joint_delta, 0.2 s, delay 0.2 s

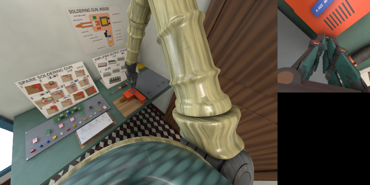R joints 138 2 -2 112 -15 -21 55, 712 -277 873, 10 -9 -99, 70 72 0, 8. Torso joints 606. Base. Head -27 47. Camera 122 -36 1454, 61 -30 -73, -45 -89 0

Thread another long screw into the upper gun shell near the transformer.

R481395425481737424818498 B500500500 E501500
